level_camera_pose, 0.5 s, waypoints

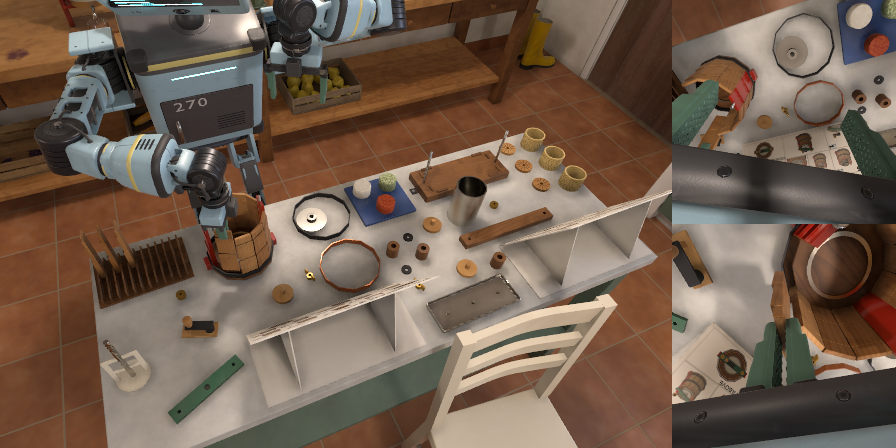R -247 877 680, -1 100 0, 4 0 100, 6. L -73 665 941, 0 100 0, 99 0 -12, 110. Base. Camera 1094, 2 78 63, 100 -3 0
R438719420499600500504500600006 L482666485500600500599500488110 B500500500

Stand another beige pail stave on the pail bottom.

R437725422500600500505500600000
